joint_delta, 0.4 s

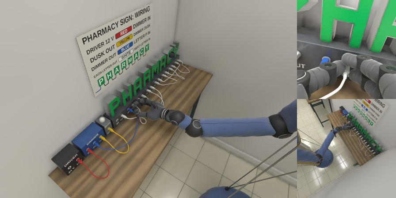R joints 5 8 -36 96 35 -24 86, 839 -32 879, 97 1 -26, 4 -99 14, 0, tips 0 -13 175, 15 1 174, -15 15 179. Torso joints 880. Base. Camera 427 470 1608, 38 -58 -72, -83 -56 1

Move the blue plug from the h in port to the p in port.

R494506493525512487489513t500495501i500514503m500503499 B500500500
